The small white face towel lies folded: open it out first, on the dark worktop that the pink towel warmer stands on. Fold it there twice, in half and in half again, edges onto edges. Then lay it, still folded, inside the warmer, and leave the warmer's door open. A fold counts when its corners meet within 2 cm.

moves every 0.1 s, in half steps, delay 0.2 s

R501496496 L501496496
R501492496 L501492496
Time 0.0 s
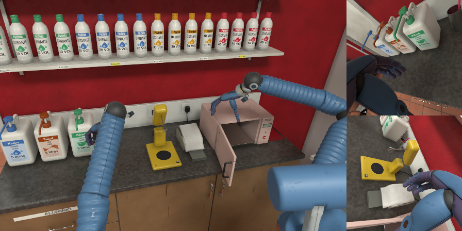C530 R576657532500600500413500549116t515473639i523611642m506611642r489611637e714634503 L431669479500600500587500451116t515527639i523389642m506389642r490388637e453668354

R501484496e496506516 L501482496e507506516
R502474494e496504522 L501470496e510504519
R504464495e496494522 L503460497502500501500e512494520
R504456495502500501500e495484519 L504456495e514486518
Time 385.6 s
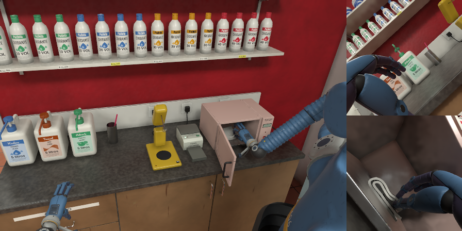C530 R614727588491560579467423555025t521549645i524568644m506611642r489621636e708621523 L394721446495565576504576436116t515527639i523389642m506389642r490388637e485714310

Ri499495499
hold
Ri499495499
R501496498
hold
R501498498
R503500499
R504498500
R506496500
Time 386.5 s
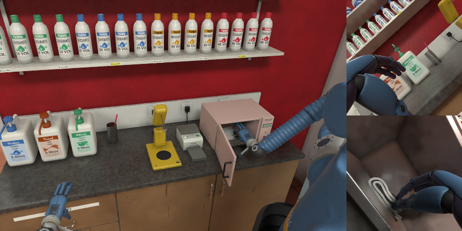C530 R615727588491560579467423555025t521548645i523565643m506611642r489621636e708621523 L394721446495565576504576436116t515527639i523389642m506389642r490388637e485714310

R506496500
R506496500
R506496500
R506496500
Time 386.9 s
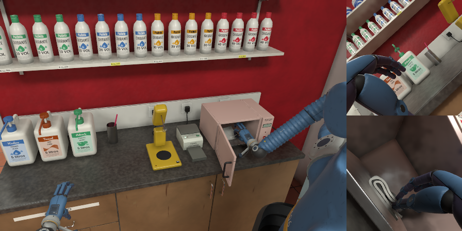C530 R615728589491560579467423555025t521548645i523565643m506611642r489621636e708621523 L394721446495565576504576436116t515527639i523389642m506389642r490388637e485714310

R505496498
R503496497
hold
R501496498
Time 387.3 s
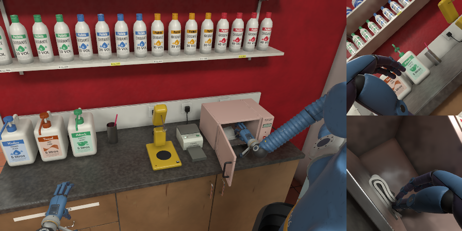C530 R617728589491560579467423555025t521548645i523565643m506611642r489621636e709620522 L394721446495565576504576436116t515527639i523389642m506389642r490388637e485714310

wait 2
R501496498498500506500
R501496496497500514500
R501496496493500523500
R501498496490500531500
R501498498489500534500
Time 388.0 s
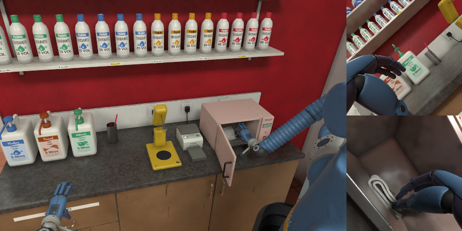C530 R617728589487561578472422556025t521548645i523565643m506611642r489621636e709620522 L394721446495565576504576436116t515527639i523389642m506389642r490388637e485714310

R501498498488500536500e505508498
R501498498487500538500
R501498498489500539500
R501498496488500536500
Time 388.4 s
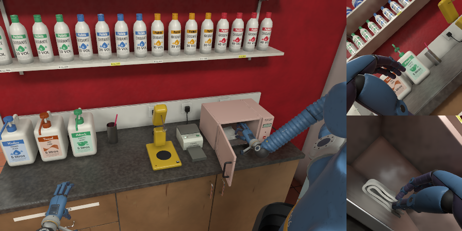C530 R616728589472563573492423563025t520548645i523565643m506611642r489621636e710620521 L394721446495565576504576436116t515527639i523389642m506389642r490388637e485714310

R501498496489500534500
R503498497492500527500
R501498498495500517500
hold
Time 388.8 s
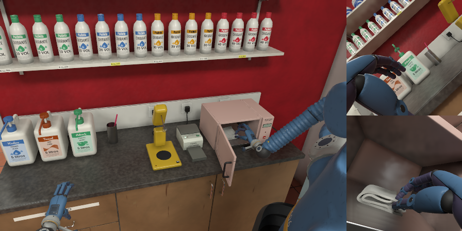C530 R615729589456559567511429570025t520548645i523565643m506611642r489621636e711620521 L394722446495565576504576436116t515527639i523389642m506389642r490388637e485714310

R501496498499500502500
hold
hold
hold
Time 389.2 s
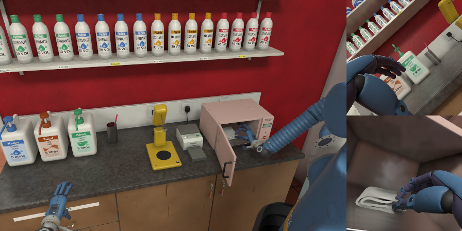C530 R615729589453558566515431571025t520548645i523565643m506611642r489621636e711620521 L394721446495565576504576436116t515527639i523389642m506389642r490388637e485714310

hold
R501492496
R501490496501500496500
R501488498503500493500
R501488498507500483500
R501490498510500474500
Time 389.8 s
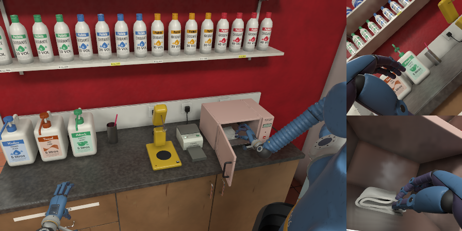C530 R615728589454558566514430571025t520548645i523565643m506611642r489621636e711619521 L394721446495565576504576436116t515527639i523389642m506389642r490388637e485714310

R499492497510500468500
R497492497512502464500
R497492497513502462500
R498494495513500462500
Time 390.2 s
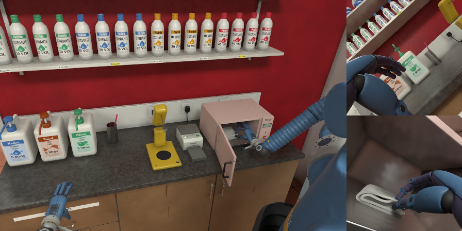C530 R615727589468562572497424565025t521548645i523565643m506611642r489621636e711619521 L394721446495565576504576436116t515527639i523389642m506389642r490388637e485714310

R499494497512500464500
R499494497512500464500
R497494497512500464500
R497494497509500465500
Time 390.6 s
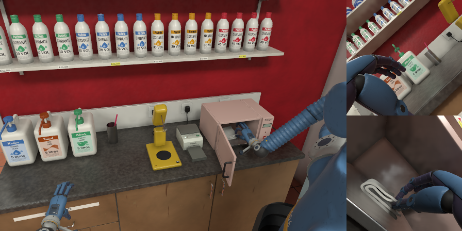C530 R616726589485562577476422558025t521548645i523564643m506611642r489621636e710620522 L394721446495565576504576436116t515527639i523389642m506389642r490388637e485714310

R499494497508500473500
R499494497505500483500
R500496496
hold
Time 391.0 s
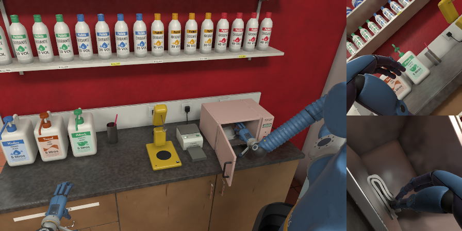C530 R616726589497559581461425553025t521548645i523564643m506611642r489621636e709620522 L394722446495565576504576436116t515527639i523389642m506389642r490388637e485714310

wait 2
R501496498
R501498498
R501500498
R501502498
R501502498500500506500
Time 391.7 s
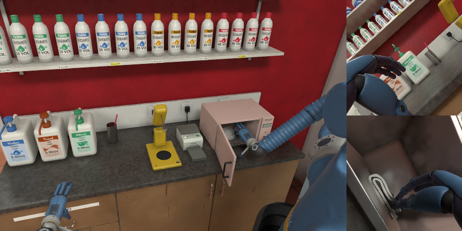C530 R616727589497559581460425553025t521548645i523564643m506611642r489621636e709621523 L394721446495565576504576436116t515527639i523389642m506389642r490388637e485714310

R503500499496500516500
R503498499492500525500
R503496497490500532500
R503496497489500534500
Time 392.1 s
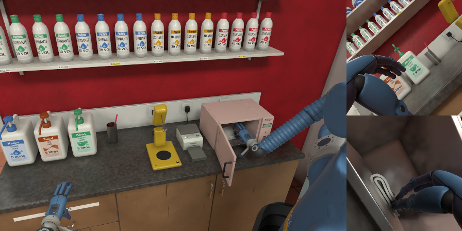C530 R616728589494560580464424554025t521548645i523564643m506611642r489621636e708621523 L394722446495565576504576436116t515527639i523389642m506389642r490388637e485714310

R503498499489500534500
R503498499491500535500
R503498497491500535500
R503498497489500534500
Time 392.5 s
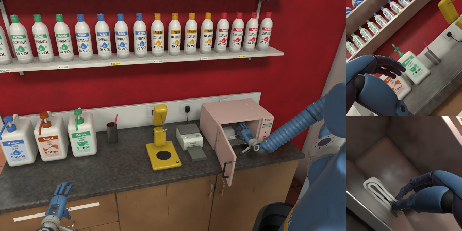C530 R616728589478563574485422561025t521548645i523564643m506611642r489621636e710620522 L394721446495565576504576436116t515527639i523389642m506389642r490388637e485714310

R503498499489500534500
R503498499489500534500
R503498499490500531500
R503498499493500523500
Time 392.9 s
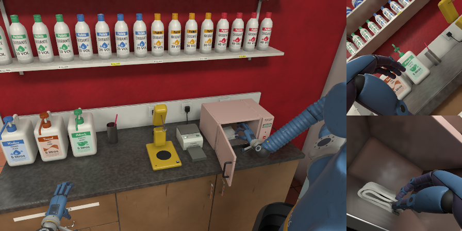C530 R615728589462561569504426567025t520548645i523564643m506611642r489621636e710619521 L394721446495565576504576436116t515527639i523389642m506389642r490388637e485714310

R501498498496500516500
hold
hold
hold
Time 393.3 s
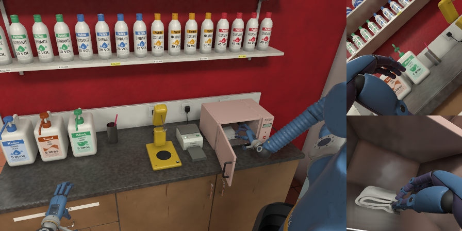C530 R615729589453558566515431571025t520548645i523564643m506611642r489621636e710619521 L394721446495565576504576436116t515527639i523389642m506389642r490388637e485714310

R501494496
hold
R501492498501500498500
R501490498501500496500
R501488498502500494500
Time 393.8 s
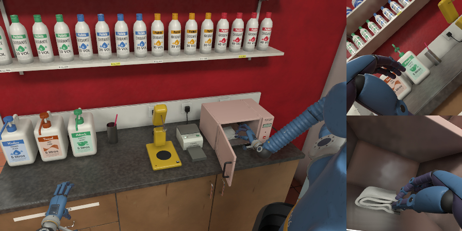C530 R615728589453558566515431571025t520548645i523564643m506611642r489621636e710619521 L394721446495565576504576436116t515527639i523389642m506389642r490388637e485714310

R501488498504500491500
R501488498507500481500
R499490497508500473500
R499492497509500471500
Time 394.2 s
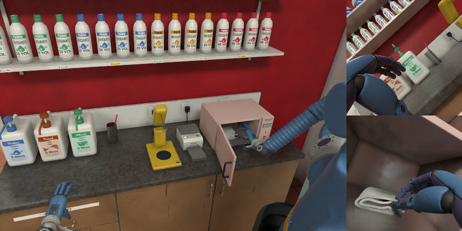C530 R615727589456559568511429570025t520548645i523564643m506611642r489621636e711618521 L394721446495565576504576436116t515527639i523389642m506389642r490388637e485714310

R499492497510500474500
R500494496508500480500
R500496496505500487500
hold
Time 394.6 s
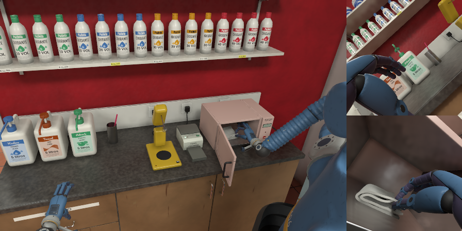C530 R615726589468562572496424564025t521548645i523564643m506611642r489621636e711618521 L394722446495565576504576436116t515527639i523389642m506389642r490388637e485714310

R501496498501500498500
hold
hold
hold
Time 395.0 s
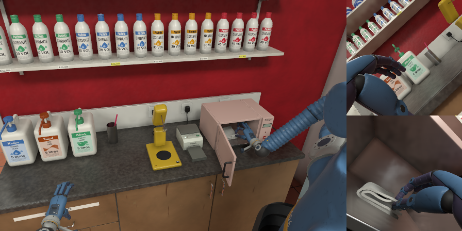C530 R616727589471562573493423563025t521548645i523564643m506611642r489621636e710618521 L394721446495565576504576436116t515527639i523389642m506389642r490388637e485714310

hold
R501498498
R503500499
hold
R501498496
hold
R501496496
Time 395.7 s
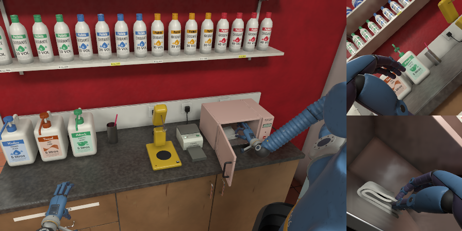C530 R616727589471562573493423563025t521548645i523564643m506611642r489621636e710619521 L394721446495565576504576436116t515527639i523389642m506389642r490388637e485714310

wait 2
Ri499503500
Ri499506502
Ri499506501
Ri499506501
Ri499506501
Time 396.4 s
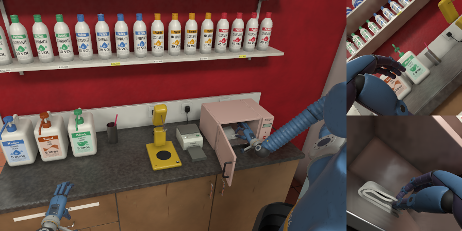C530 R616727589471562573493423563026t521549645i522570644m506611642r489621636e710619521 L394721446495565576504576436116t515527639i523389642m506389642r490388637e485714310

Ri499506501
Ri499506501
Ri500506501
Ri500506501
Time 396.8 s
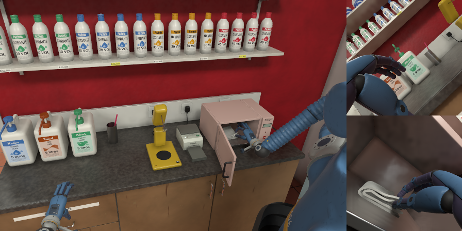C530 R616727589471562573493423563029t521550645i521577645m506611642r489621636e710619521 L394721446495565576504576436116t515527639i523389642m506389642r490388637e485714310

Ri500506500
Ri500506500
Ri500506500
Ri501506500
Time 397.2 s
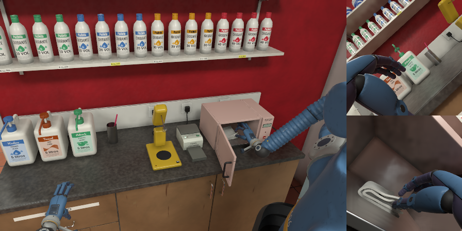C530 R616727589471562573493423563033t521550645i521585646m506611642r489621636e710619521 L394721446495565576504576436116t515527639i523389642m506389642r490388637e485714310

Ri501506500
R501496496501500498500i501506500
R504494495501500496500i500506500
R507494492502500494500i500506500
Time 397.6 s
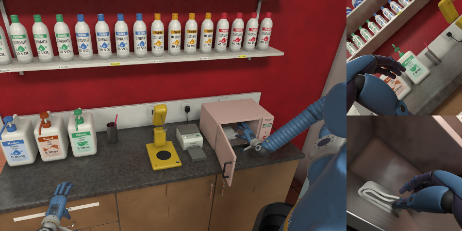C530 R616727589471562573493423563037t521550645i522592646m506611642r489621636e710619521 L394721446495565576504576436116t515527639i523389642m506389642r490388637e485714310

R510494491502500494500i500505499
R510494491500500494500i500504499
R512494492501500492500i500504499
R513494488503500493500i500505499
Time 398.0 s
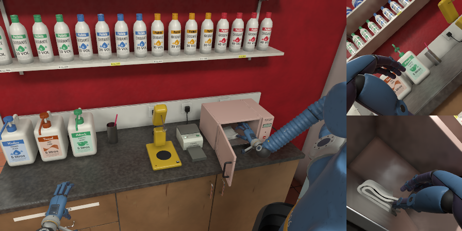C530 R618727588474563573490423563040t521550645i522599645m506611642r489621636e711617521 L394721446495565576504576436116t515527639i523389642m506389642r490388637e485714310

R512494485502500494500i500505499
R511494483501500496500e506504496
R512492481501500496500i501504499
R510490474i501504499
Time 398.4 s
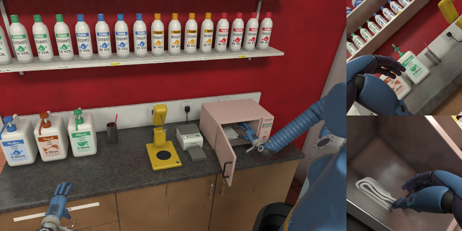C530 R620727586477563574486422562043t521550645i522604644m506611642r489621636e712616520 L394721446495565576504576436116t515527639i523389642m506389642r490388637e485714310

R510486468500502500500
R506484462501504503500i500503499
R503480458502506505500i500503499
R497478452503510508500
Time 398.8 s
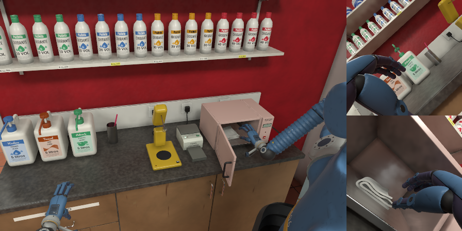C530 R622725580478563575487422561045t521550645i523608643m506611642r489621636e714615519 L394721446495565576504576436116t515527639i523389642m506389642r490388637e485714310

R498478456505512508500
R498484467504508506500
R498490482501504503500
R499494491
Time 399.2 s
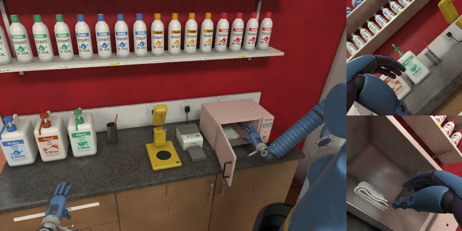C530 R622721572480560578495420560046t521550645i523611643m506611642r489621636e714615519 L394722446495565576504576436116t515527639i523389642m506389642r490388637e485714310

hold
hold
hold
R506494496501496498500
R511490494501490498500
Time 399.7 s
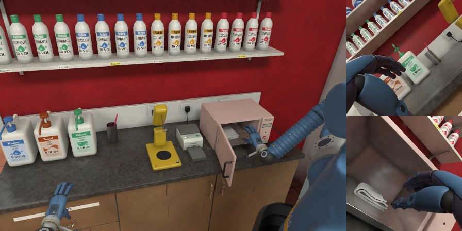C530 R622721571480560578496420560046t521550645i523611643m506611642r489621636e714615519 L394721446495565576504576436116t515527639i523389642m506389642r490388637e485714310

R519488490500480496500
R525486486498472493500
R530482484498468493500
R530482484498466493500
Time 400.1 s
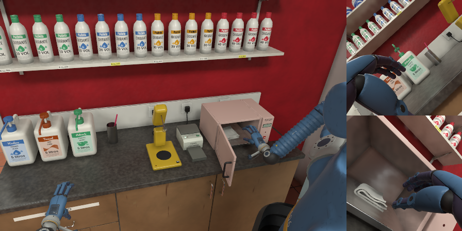C530 R624720570474560575487420559046t521550645i523611643m506611642r489621636e717609516 L394722446495565576504576436116t515527639i523389642m506389642r490388637e485714310

R529484486498466493500
R528484487498468493500
R521486489498476495500
R516490493499484497500
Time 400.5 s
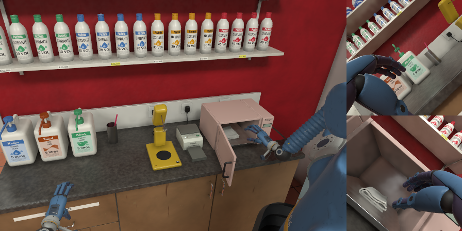C530 R629717567461563567469422555046t521550645i523611642m506611642r489621636e722598509 L394721445495565576504576436116t515527639i523389642m506389642r490388637e485714310

hold
R503496497
hold
hold
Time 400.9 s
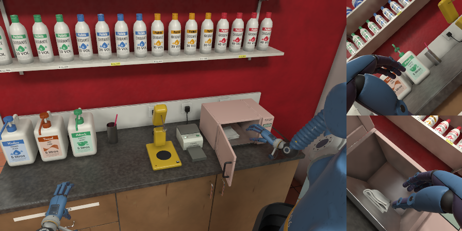C530 R632716566456564563463423552046t521550645i523611642m506611642r489621636e723595508 L394721446495565576504576436116t515527639i523389642m506389642r490388637e485714310

hold
R504492491t494451499i500478501m500475500r501472502
R507488481498500499500t494444498i500480500m500479500
R515482467t495448495i500487499m500487499r501482501
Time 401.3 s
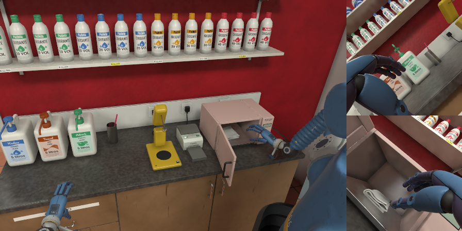C530 R632716565456564563463423552046t521550645i523611642m506611642r489621636e723595508 L394721446495565576504576436116t515527639i523389642m506389642r490388637e485714310

R521476457498500499500t498475498i500503499m500504500r500499499
R525472447t500486498i500508500m500508500r500505499e516472476
R526472444499500497500
R526472446t500494498
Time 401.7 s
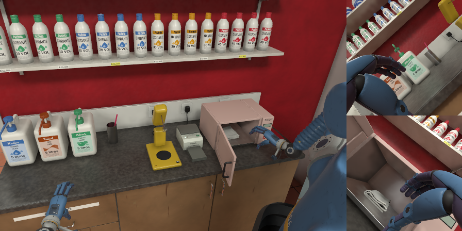C530 R635713558456565562462424553089t515491644i523595642m506594642r490597638e726589503 L394721446495565576504576436116t515527639i523389642m506389642r490388637e485714310

R523476451498500499500t500498499
R516480463498500499500
R511486476498498499500t500500499
R505492487
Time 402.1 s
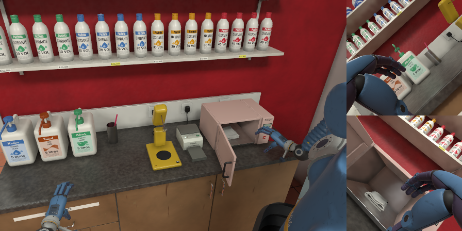C530 R640708548457566561462425554100t515484642i523599643m506598642r489600637e728582499 L394721446495565576504576436116t515527639i523389642m506389642r490388637e485714310

hold
hold
hold
hold
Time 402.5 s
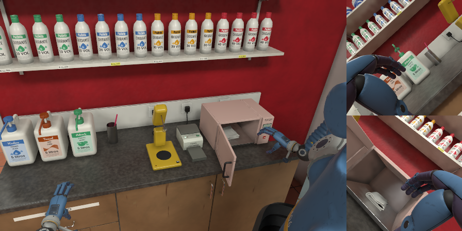C530 R641708546457567560461426554099t515484642i523599643m506598642r489600637e728581498 L394722446495565576504576436116t515527639i523389642m506389642r490388637e485714310

hold
hold
hold
hold
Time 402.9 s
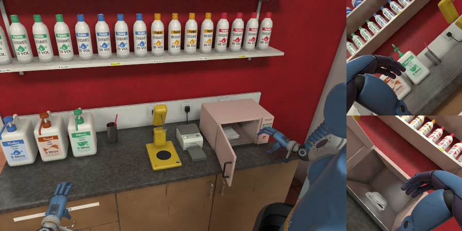C530 R641708546457567560461426554099t515484642i523599643m506598642r489600637e728581498 L394721446495565576504576436116t515527639i523389642m506389642r490388637e485714310

hold
hold
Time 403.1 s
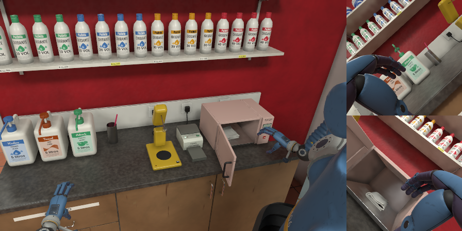C530 R641708546457567560461426554099t515484642i523599643m506598642r489600637e728581498 L394721446495565576504576436116t515527639i523389642m506389642r490388637e485714310

R501496496
hold
hold
R501496498
done
